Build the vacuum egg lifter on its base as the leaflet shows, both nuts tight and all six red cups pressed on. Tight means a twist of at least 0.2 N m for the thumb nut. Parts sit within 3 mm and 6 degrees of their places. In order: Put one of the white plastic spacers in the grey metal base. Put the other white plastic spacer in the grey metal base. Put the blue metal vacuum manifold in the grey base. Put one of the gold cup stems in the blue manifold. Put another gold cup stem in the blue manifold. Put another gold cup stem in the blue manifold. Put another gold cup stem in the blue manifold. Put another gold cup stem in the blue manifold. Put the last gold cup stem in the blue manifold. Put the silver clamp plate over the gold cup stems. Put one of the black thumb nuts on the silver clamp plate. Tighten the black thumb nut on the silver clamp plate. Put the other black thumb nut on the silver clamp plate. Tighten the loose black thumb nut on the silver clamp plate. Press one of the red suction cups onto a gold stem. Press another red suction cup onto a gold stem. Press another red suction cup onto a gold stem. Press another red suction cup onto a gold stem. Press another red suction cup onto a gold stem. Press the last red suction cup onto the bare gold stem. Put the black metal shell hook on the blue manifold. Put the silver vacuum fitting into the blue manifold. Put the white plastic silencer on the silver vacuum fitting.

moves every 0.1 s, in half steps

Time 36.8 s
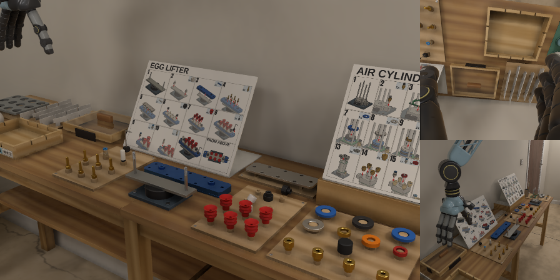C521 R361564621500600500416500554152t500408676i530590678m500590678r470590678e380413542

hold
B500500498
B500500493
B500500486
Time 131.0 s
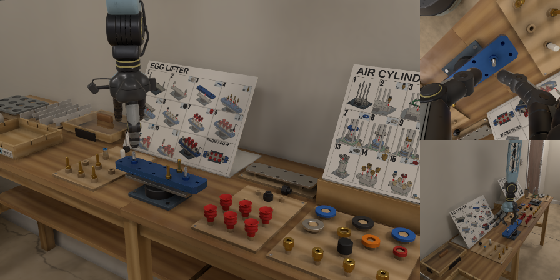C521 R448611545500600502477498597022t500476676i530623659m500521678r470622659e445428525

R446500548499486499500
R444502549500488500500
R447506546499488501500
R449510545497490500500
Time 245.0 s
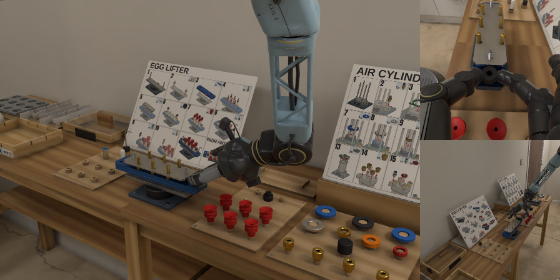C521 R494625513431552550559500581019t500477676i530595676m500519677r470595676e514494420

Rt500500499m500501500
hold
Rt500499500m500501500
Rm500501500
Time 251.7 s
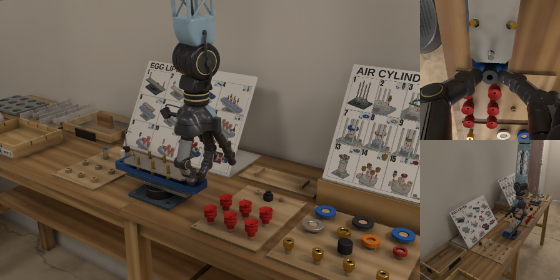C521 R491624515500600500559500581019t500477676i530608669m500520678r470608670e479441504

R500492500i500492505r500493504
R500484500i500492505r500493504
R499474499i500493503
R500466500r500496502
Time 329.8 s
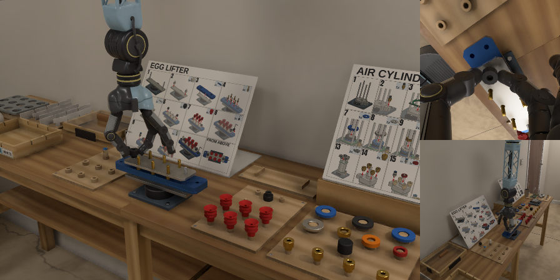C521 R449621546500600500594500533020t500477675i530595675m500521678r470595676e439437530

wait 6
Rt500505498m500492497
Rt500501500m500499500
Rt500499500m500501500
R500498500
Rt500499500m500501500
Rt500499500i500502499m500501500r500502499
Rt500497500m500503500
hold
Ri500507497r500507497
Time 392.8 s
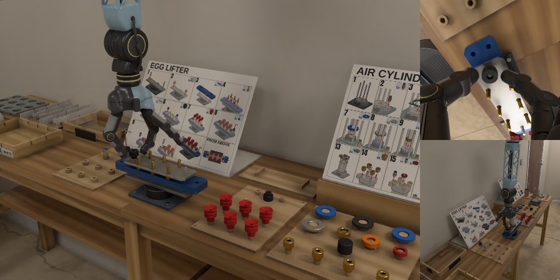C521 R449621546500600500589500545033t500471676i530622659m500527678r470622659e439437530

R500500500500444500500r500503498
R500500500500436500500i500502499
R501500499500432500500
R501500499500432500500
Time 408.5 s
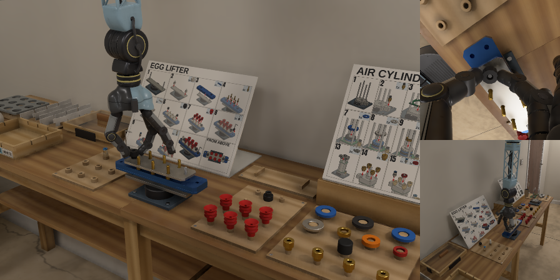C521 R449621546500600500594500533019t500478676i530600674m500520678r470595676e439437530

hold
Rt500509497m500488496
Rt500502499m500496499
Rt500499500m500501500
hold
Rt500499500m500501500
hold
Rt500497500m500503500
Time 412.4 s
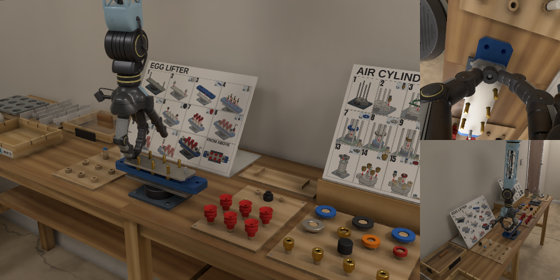C521 R449621546500600500539500592017t500478675i530616664m500519678r470616664e442437529

Ri500492505r500492505
Ri500492505r500492505
Ri500492505r500492505
R500498497500504500500i500492505r500492505
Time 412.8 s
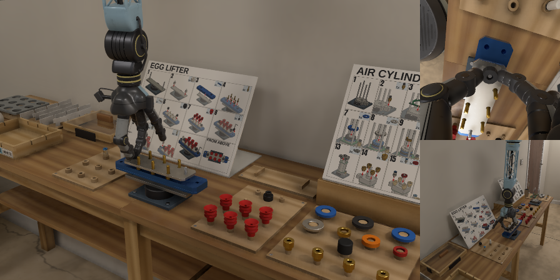C521 R449621546500600501539500592017t500478675i530606670m500519678r470606671e442437529

R500498497500508500500i500492505r500493504
R500498497499510501500i500492504
R499498499499510501500
R500498500500510500500
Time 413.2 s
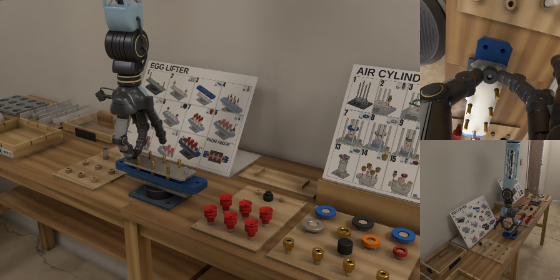C521 R449621546500600500545500589017t500479675i530597676m500519678r470599675e442437529

R500498500500510500500i500498501r500498501
R500498500500510500500
R500498500500510500500
R500498500500510500500
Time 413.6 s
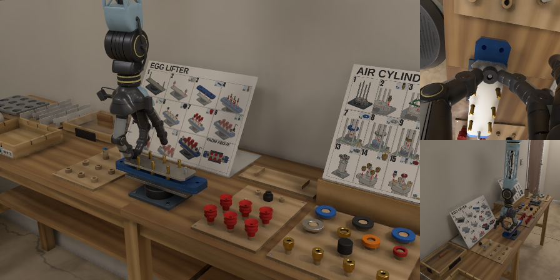C521 R449621546500600501551500586017t500479675i530595676m500519678r470598675e442437529

R500498500500510500500
R500498500500510500500
R500498500499510501500
R500498500499510501500
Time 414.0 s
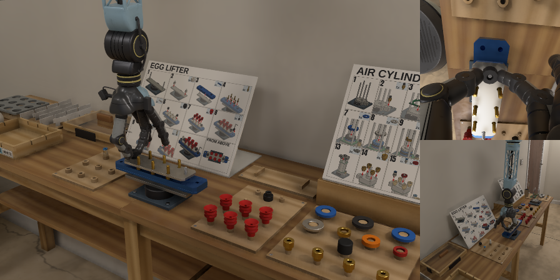C521 R449621546500600500556500583017t500479675i530595677m500519678r470598676e442437529

R499498499500510500500
R499498499500510500500
R500498500500510500500
R500498500500512500500
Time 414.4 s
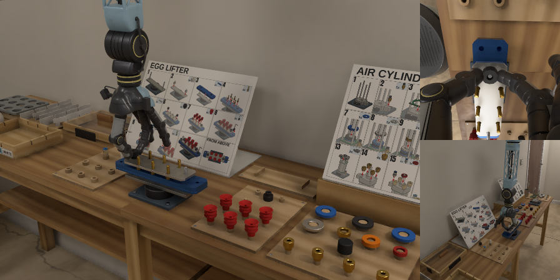C521 R449621546500600501562500579017t500479675i530595677m500519678r470598676e442437529

R500498500500512500500
R500498500500510500500
R500498500500510500500
R499498499500510500500
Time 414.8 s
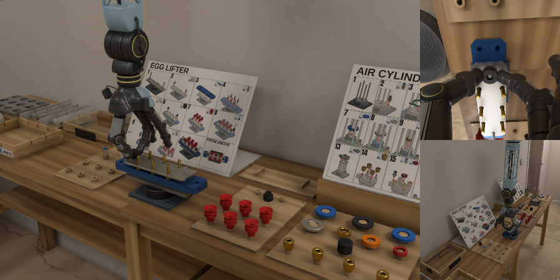C521 R449621546500600501567499574017t500479675i530595677m500519678r470598676e441437529

R499498499499510501500
R500498500499508501500
R499498499500506500500
hold
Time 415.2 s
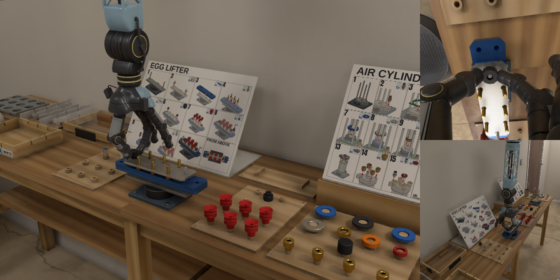C521 R449621546500600501571500570017t500479675i530595677m500519678r470598676e441437529

R500498500500504500500
hold
R499496499499504501500
R499496499500506500500
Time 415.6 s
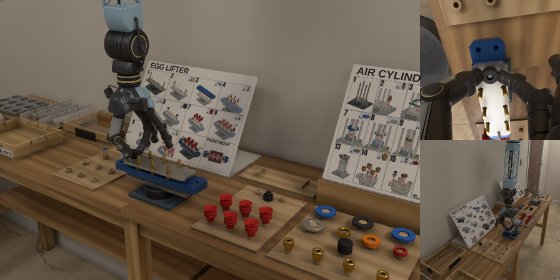C521 R449621546500600501572500569017t500479675i530595677m500519678r470598676e441437529

hold
R499496499500504500500
R499498499499504501500
R499498499499504501500
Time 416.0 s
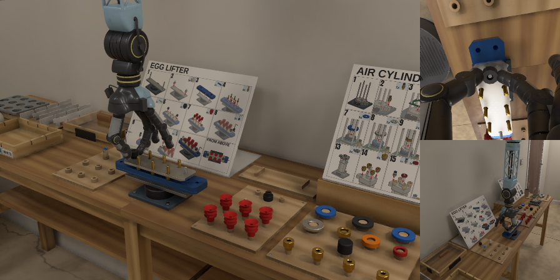C521 R449621546500600501574500567017t500479675i530595677m500519678r470598676e441437529

R499496499500506500500
R499498499500508500500
R499498499500510500500
R500498500500510500500
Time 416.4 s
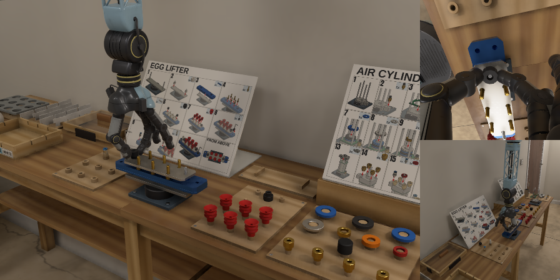C521 R449621546500600501577500564017t500479675i530595677m500519678r470598676e441437529

R500498500499510501500
R499498499499510501500
R499498499500512500500
R499498499500512500500
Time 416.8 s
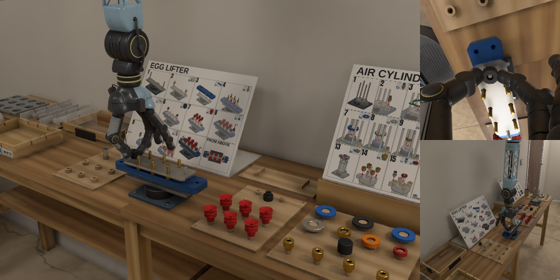C521 R449621546500600501581500559017t500479675i530595677m500519678r470598676e441437530

R499498499500510500500
R499498499500510500500
R499496499500510500500
R500496500499512501500
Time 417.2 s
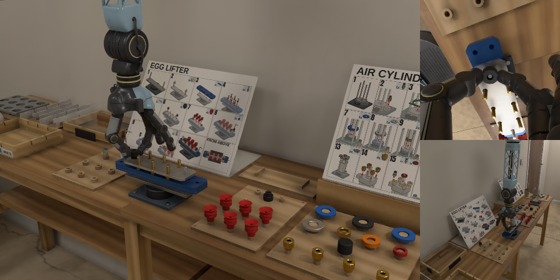C521 R449621546500600501585499553017t500479675i530595677m500519678r470598676e441437530

R500498500499512501500
R500496500500510500500
R500496500500510500500
hold
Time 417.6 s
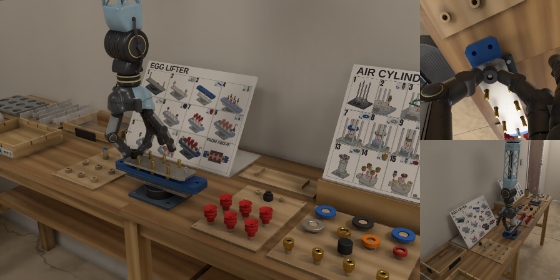C521 R449621546500600501588500547017t500479675i530595677m500519678r470598676e440437530

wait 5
R499494499t500518493m500472487
Rt500505498m500491497
Rt500499500m500499500
R500496500m500500499
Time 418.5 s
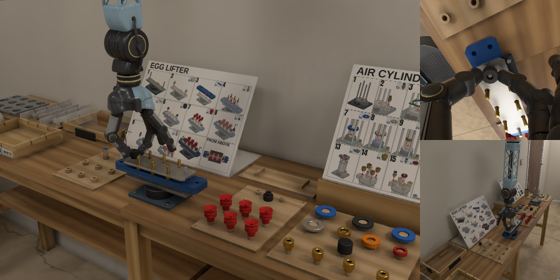C521 R449621546500600501589500546020t500477676i530595677m500521678r470598676e440437530

Rt500499500m500500499
Rm500500499
Rt500497500m500502500
Rt500494500i500511494m500505500r500510494
Ri500517491r500516490
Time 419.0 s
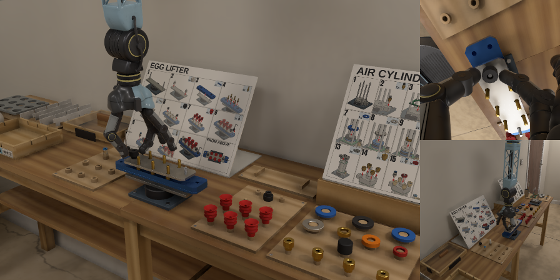C521 R449620546500600500589500546029t500473676i530600674m500525678r470603673e440437530

Rt500497500i500520488r500520487
R501500499500498500500i500516489m500501500r500516489
R501500499500490500500i500512490r500511492
R500500500500478500500i500508493r500506495
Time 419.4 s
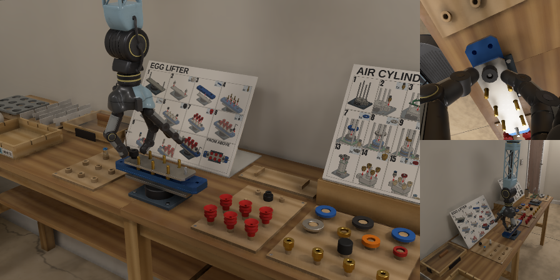C521 R449620546500600500586500550033t500471676i530620660m500527678r470622659e440437530

R500500500500464500500i500505496
R500500500500454500500i500503498r500502498
R501500499500448500500
R500500500500446500500r500501499
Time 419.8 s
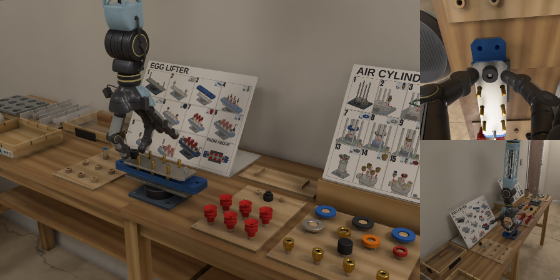C521 R449620546500600500564500577033t500471676i530625657m500527678r470622659e441437529

R499500499500444500500r500503497
R499500499500444500500
R500500500500450500500
R501500501500456500500
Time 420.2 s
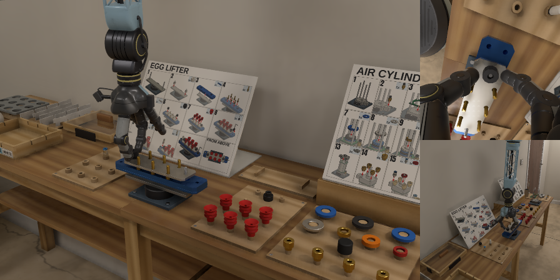C521 R449620546500600500529500596033t500471676i530624657m500527678r470622659e442437529

R500500500500466500500
R500500500500476500500
R500500500500488500500
R500498500500496500500
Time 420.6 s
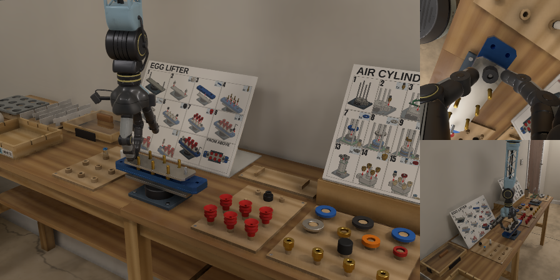C521 R449621546500600500514500599033t500471676i530624657m500527678r470622659e443437529

hold
hold
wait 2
R501502499
R501504499
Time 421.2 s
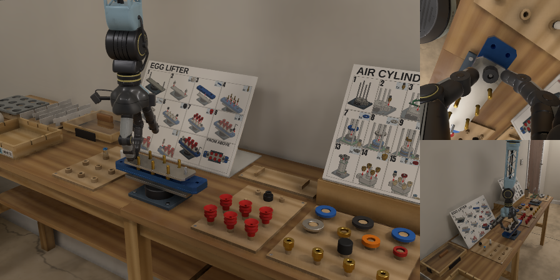C521 R449621546500600500514500599033t500471676i530624657m500527678r470622659e443437529

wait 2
Rr500502498
Rt500504500m500496500
Rt500505500m500495500
Rt500505500m500495500r500503497
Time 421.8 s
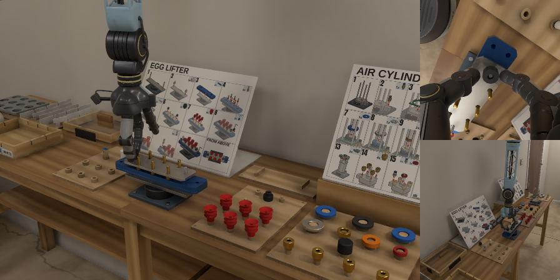C521 R449621546500600500514500599027t500473676i530624657m500524678r470621660e443437529

Rt500505500m500495500
Rt500505500m500499500
R500500500t500505500
Rt500506498m500489496r500503497
Rt500516493i500497503m500471488r500500499
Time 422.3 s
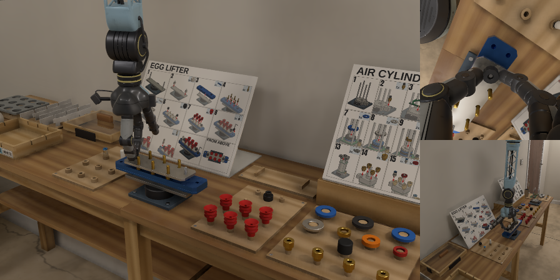C521 R449621546500600500514500599020t500478676i530624657m500522678r470620661e443437529

Rt500526487i500493506m500457477r500497503
Rt500528485i500491507m500456474r500494504
Rt500529485i500492506m500455474r500494504
Ri500492506r500493505
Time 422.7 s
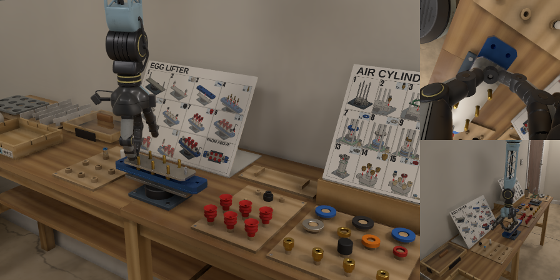C521 R449621546500600500514500599017t500480675i530615665m500520677r470613666e443438529

Rt500528486i500492505r500492505
Ri500492505r500492505
Ri500492505r500494504
R500498500500504500500i500492505r500494503
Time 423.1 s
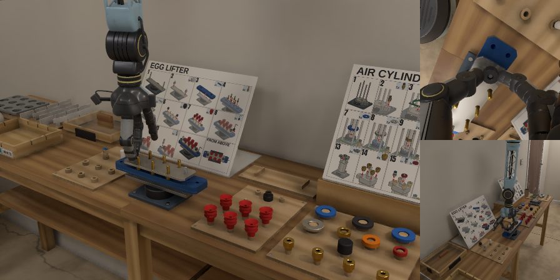C521 R449621546500600500514500599017t500480675i530606671m500520677r470605672e443438529

R500498500500510500500
R500498500500512500500
R500498500500514500500i500498501r500496502
R500498500500514500500
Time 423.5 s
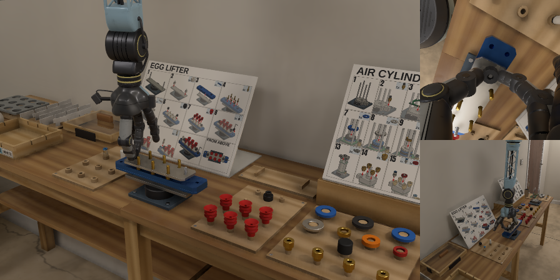C521 R449621546500600501522499598017t500480675i530600675m500520678r470599674e443438529

R500498500500516500500
R500498500500514500500
R500498500499508501500
R499496501499506501500
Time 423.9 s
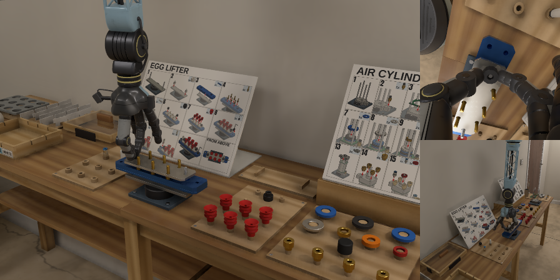C521 R449621546499600501530500595017t500480675i530599675m500520678r470597676e443438529

R499496501500506500500
R499498501499506499500
R499498501499506499500
R500496500500506500500
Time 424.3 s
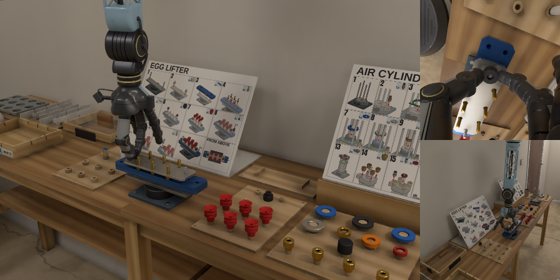C521 R449621546500600500533500594017t500480675i530599675m500520677r470597676e442438529

R500496500500506500500
R500498500500508500500
R499498501500508500500
R500496500500506500500
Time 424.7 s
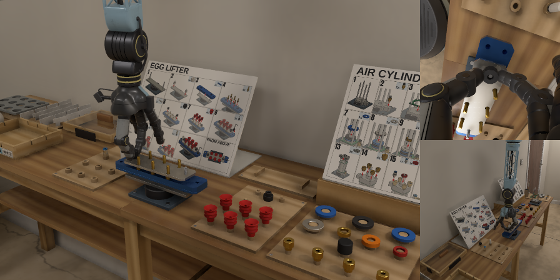C521 R449621546500600500537500593017t500480675i530599675m500520678r470597676e442438529

R500498500500506500500
R500498500500508500500
R500496500500512500500
R500498500499516501500
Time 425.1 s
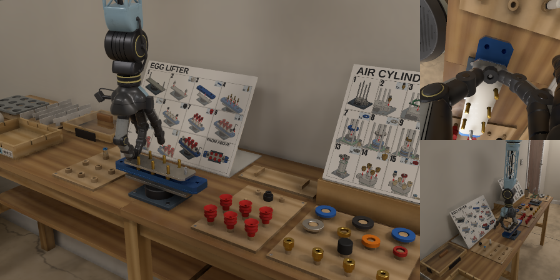C521 R449621546500600501541499591017t500480675i530599675m500520678r470597676e442438529

R500498500499516501500
R500498500500516500500
R500498500500516500500
R500498500500516500500
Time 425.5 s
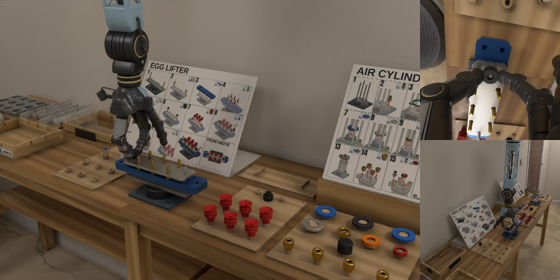C521 R449621546500600501551500586017t500480675i530599675m500520678r470597676e442438529

R501498501500516500500
R501498501500516500500
R500498500500516500500
R500498500500516500500
